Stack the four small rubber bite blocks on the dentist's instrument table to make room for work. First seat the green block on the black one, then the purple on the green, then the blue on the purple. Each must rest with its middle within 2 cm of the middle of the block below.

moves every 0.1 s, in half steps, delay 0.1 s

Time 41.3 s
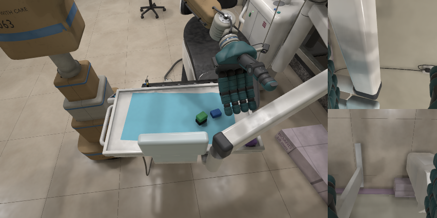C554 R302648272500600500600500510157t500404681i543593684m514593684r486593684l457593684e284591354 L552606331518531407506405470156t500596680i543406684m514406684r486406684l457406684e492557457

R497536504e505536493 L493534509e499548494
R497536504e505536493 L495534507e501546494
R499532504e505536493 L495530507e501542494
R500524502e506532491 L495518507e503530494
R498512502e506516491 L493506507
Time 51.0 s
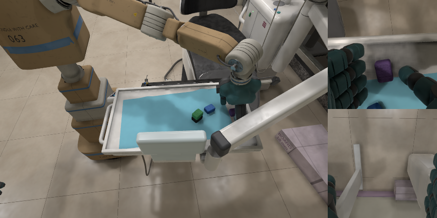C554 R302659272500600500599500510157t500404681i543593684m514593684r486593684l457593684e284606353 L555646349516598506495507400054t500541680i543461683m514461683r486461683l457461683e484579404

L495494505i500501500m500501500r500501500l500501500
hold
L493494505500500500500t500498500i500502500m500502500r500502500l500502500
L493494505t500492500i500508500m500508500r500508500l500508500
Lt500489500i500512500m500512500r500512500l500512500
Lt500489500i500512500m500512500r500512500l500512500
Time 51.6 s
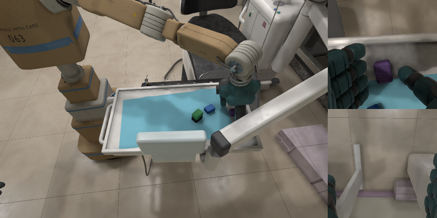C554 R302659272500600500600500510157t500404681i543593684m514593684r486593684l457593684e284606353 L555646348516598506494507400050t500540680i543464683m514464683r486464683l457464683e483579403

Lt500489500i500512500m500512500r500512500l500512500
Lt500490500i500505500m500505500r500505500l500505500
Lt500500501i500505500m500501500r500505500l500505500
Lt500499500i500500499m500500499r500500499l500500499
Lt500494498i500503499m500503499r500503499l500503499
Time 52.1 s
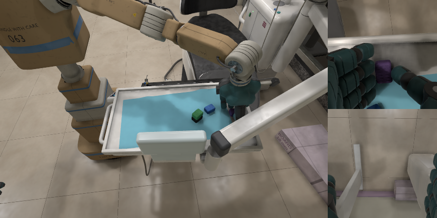C554 R302659272500600500600500510157t500404681i543593684m514593684r486593684l457593684e284606353 L555646348516598506494507400027t500529680i543477684m514477684r486477684l457477684e483579403

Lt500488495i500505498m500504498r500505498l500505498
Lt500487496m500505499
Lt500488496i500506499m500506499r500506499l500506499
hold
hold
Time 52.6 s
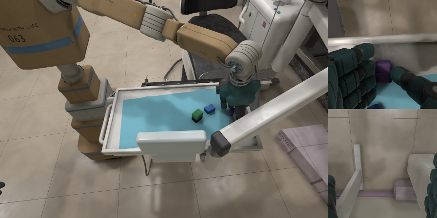C554 R302659272500600500600500510157t500404681i543593684m514593684r486593684l457593684e284606353 L555646348516598506494507400024t500527679i543477683m514477683r486477683l457477683e483579403

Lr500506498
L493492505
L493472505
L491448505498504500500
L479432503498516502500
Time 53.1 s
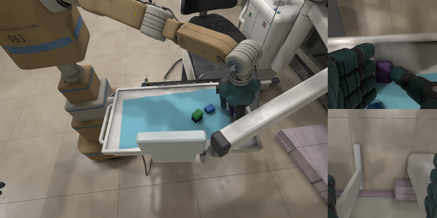C554 R302659272500600500600500510157t500404681i543593684m514593684r486593684l457593684e284606353 L555645348516598506494507400023t500527679i543478684m514478684r486478684l457478684e484578403

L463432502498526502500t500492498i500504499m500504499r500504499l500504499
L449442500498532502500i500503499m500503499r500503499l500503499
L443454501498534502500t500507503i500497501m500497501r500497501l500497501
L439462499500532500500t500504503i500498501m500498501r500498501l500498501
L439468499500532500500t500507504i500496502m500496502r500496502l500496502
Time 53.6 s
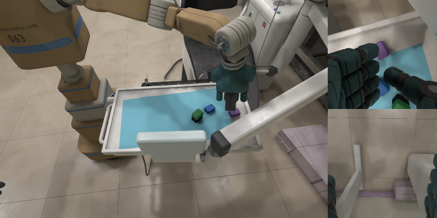C554 R302659272501600500600500510157t500404681i543593684m514593684r486593684l457593684e284606353 L545630348517599500471505404007t500516676i543484682m514484682r486484682l457484682e489577418

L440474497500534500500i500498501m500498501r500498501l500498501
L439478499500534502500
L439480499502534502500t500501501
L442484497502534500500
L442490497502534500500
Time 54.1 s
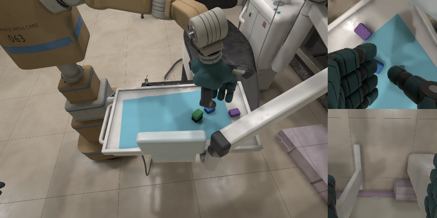C554 R302659272500600500600500510157t500404681i543593684m514593684r486593684l457593684e284606353 L530624347518598496443507418016t500523680i543481683m514481683r486481683l457481683e492573428

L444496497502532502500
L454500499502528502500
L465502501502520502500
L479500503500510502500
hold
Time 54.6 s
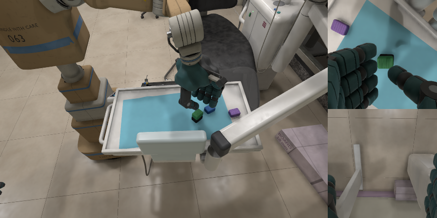C554 R302659272500600500600500510157t500404681i543593684m514593684r486593684l457593684e284606353 L517624345517598493424508436017t500523680i543481683m514481683r486481683l457481683e493572432

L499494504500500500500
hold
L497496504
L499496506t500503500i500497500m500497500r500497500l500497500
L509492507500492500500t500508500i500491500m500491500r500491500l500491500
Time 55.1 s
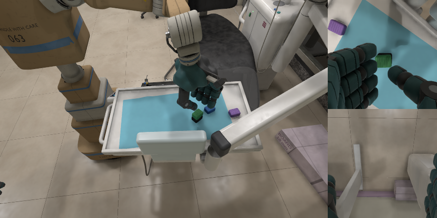C554 R302659272500600500600500510157t500404681i543593684m514593684r486593684l457593684e284606353 L516624345516598493423508437017t500523680i543481683m514481683r486481683l457481683e493572432

L523488508500482500500t500514500i500486500m500486500r500486500l500486500
L535484508500474500500t500518500i500484500m500484500r500484500l500484500
L541480509498468500500t500518500i500483500m500483500r500483500l500483500
L543476511500466502500
L543474511500466502500
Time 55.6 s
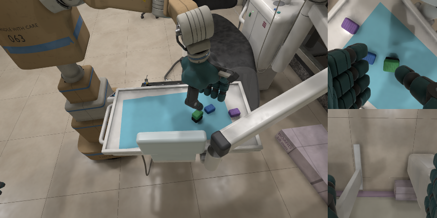C554 R302659272500600500600500510157t500404681i543593684m514593684r486593684l457593684e284606353 L524621346517599496435508424048t500538681i543464684m514464684r486464684l457464684e492572429

L543474511499464504500
L543472511499466504500
L543472511499466504500t500502500
L543474513499466504500
L545476513499466506500
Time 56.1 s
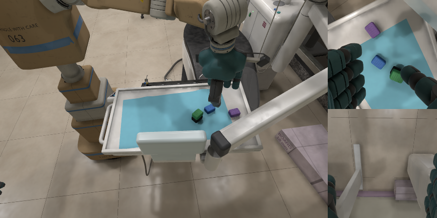C554 R302659272500600500600500510157t500404681i543593684m514593684r486593684l457593684e284606353 L536615348512599501463505407063t500545681i543457684m514457684r486457684l457457684e491570420

L545478513497466506500
L546482513495466503500
L548486516496468501500
L541494512496474499500
L529502511496480497500
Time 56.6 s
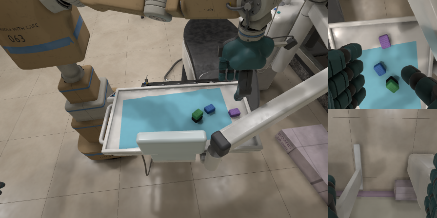C554 R302659272500600500600500510157t500404681i543593684m514593684r486593684l457593684e284606353 L550611350504600501494501400063t500546681i543457684m514457684r486457684l457457684e488563407

L513502508
hold
L495494505
hold
hold
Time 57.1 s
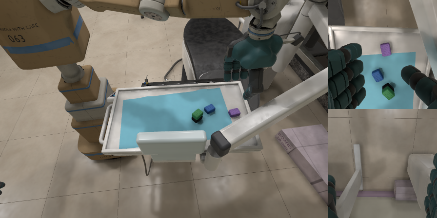C554 R302659272500600500600500510157t500404681i543593684m514593684r486593684l457593684e284606353 L555612351505600500503500400063t500546681i543457684m514457684r486457684l457457684e486559402

hold
hold
L491496509
L489496508
hold
hold
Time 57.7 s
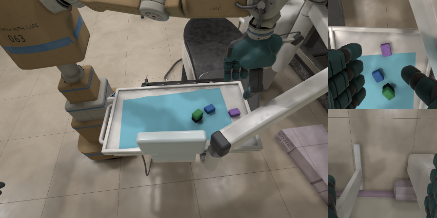C554 R302659272500600500600500510157t500404681i543593684m514593684r486593684l457593684e284606353 L554611351505600500503500400063t500546681i543457684m514457684r486457684l457457684e487560403

hold
R497498504
R497506504e507500493 L493506507e494506485
R497522504e507516493 L493522507e494522485
R497538504e507532493 L491538505e496538487
R500548502e507538493 L491546505e498548489
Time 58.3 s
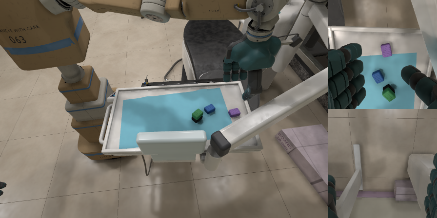C554 R301662272500600500600500510157t500404681i543593684m514593684r486593684l457593684e284609353 L554614351505600500503500400063t500546681i543457684m514457684r486457684l457457684e487563403

R500550502e507540493 L493546505e498548489
R497544504e505538493 L493542507e498544488
R497536504e505536493 L493536507e498540488
R497536504e506534491 L493536507e498540488
R497534504e506534491 L493534505e498540488
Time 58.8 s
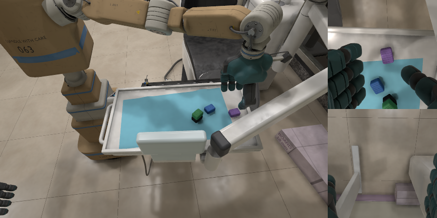C554 R302675272500600500600500510157t500404681i543593684m514593684r486593684l457593684e283622353 L554627351505600500503500400063t500546681i543457684m514457684r486457684l457457684e488576405

R498530502e504534490 L493528505e498538488
R500516502e504530488 L493516505e498530486
R500502502 L493502505
hold
hold
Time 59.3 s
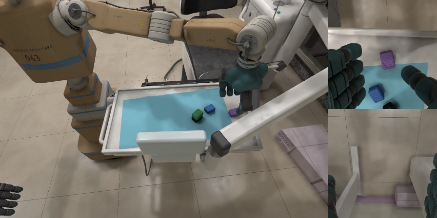C554 R302682272500600500600500510157t500404681i543593684m514593684r486593684l457593684e283632353 L554634351505600500503500400063t500546681i543457684m514457684r486457684l457457684e489584405

hold
hold
L494524499500488500500t500495500i500504500m500504500r500504500l500504500
L495548493500476500500i500505500m500505500r500505500l500505500
L493558491500478500500t500495500i500505500m500505500r500505500l500505500
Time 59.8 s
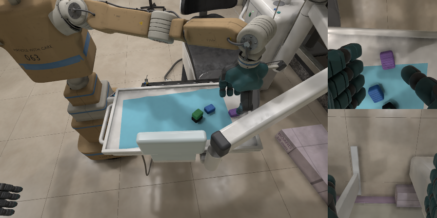C554 R302681272500600500600500510157t500404681i543593684m514593684r486593684l457593684e283631353 L554636351505600500506500400063t500546681i543457684m514457684r486457684l457457684e488584404

L495548493500486498500t500498500i500501500m500501500r500501500l500501500
R497496504 L494530501t500493499i500503500m500503500r500503500l500503500
L491516503t500498500i500501500m500501500r500501500l500501500
Lt500494499i500503500m500503500r500503500l500503500
L493498505498500500500t500501500i500501500m500501500r500501500l500501500
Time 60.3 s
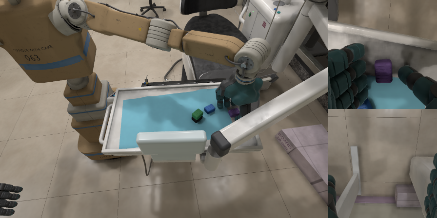C554 R302681272500600500599500510157t500404681i543593684m514593684r486593684l457593684e283632353 L554648348505600501517501402052t500540680i543462684m514462684r486462684l457462684e486589401

hold
hold
Lt500497500i500503500m500503500r500503500l500503500
Lt500491500i500509500m500509500r500509500l500509500
Lt500488500i500512500m500512500r500512500l500512500
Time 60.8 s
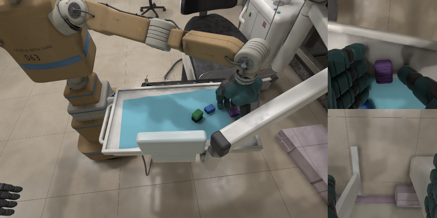C554 R301681272500600500600500510157t500404681i543593684m514593684r486593684l457593684e283631353 L554648348505600501517500402049t500539680i543464684m514464684r486464684l457464684e486588400

Lt500488500i500512500m500512500r500512500l500512500
Lt500489500i500511500m500511500r500511500l500511500
Lt500497499i500502499m500502499r500502499l500502499
Lt500491498i500504499m500504499r500504499l500504499
Lt500485495i500506498m500506498r500506498l500506498
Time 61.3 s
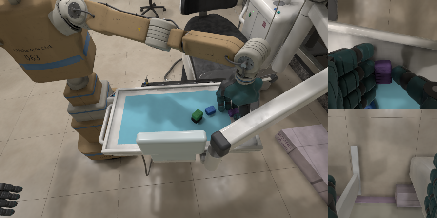C554 R301681272500600500600500510157t500404681i543593684m514593684r486593684l457593684e283631353 L554648348505600501517500402027t500529681i543476684m514476684r486476684l457476684e486588400

hold
hold
L493472505498502498500
L491446505496506497500
L481434505496518499500
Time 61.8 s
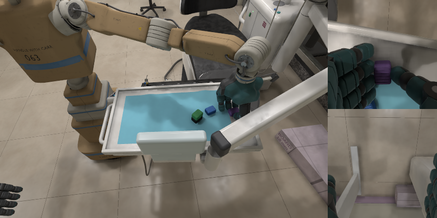C554 R302682272500600500600500510157t500404681i543593684m514593684r486593684l457593684e283631353 L554645348505600500516499401025t500527680i543476683m514476683r486476683l457476683e487588401

L467440505496530501500
L457450501498536502500
L451458500498538502500
L450466498498538502500
L449470500500538500500
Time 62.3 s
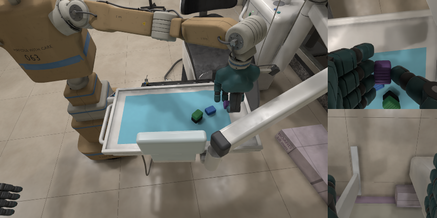C554 R301682272500600500600500510157t500404681i543593684m514593684r486593684l457593684e283631353 L545632347505600497486497401024t500527680i543476683m514476683r486476683l457476683e490587411

L447472500500540500500
L448474498500538500500
L448478498500538500500
L448482498500538500500
L447486500502538500500
